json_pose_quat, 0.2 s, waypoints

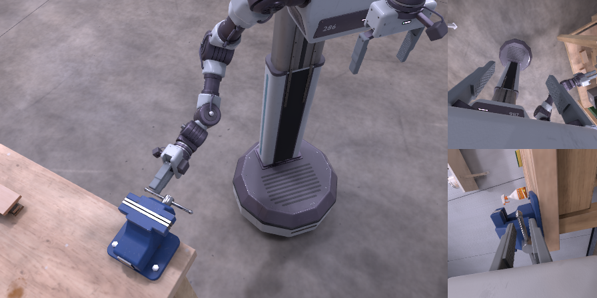R 273 -604 926, 71 -70 0, 1 0 -100, 25. L 307 -39 1281, 0 0 -100, 0 -100 0, 104. Camera 757 -499 1803, -54 12 -84, 28 96 -4
{"right": {"position": [0.273, -0.604, 0.926], "rotation": [0.275, -0.269, 0.652, -0.653], "gripper": 0.025}, "left": {"position": [0.307, -0.039, 1.281], "rotation": [0.001, -1.000, 0.000, 0.001], "gripper": 0.104}}

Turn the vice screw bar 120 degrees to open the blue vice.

{"right": {"position": [0.283, -0.614, 0.925], "rotation": [0.274, -0.270, 0.653, -0.652]}, "left": {"rotation": [0.001, -1.000, 0.000, 0.000]}}
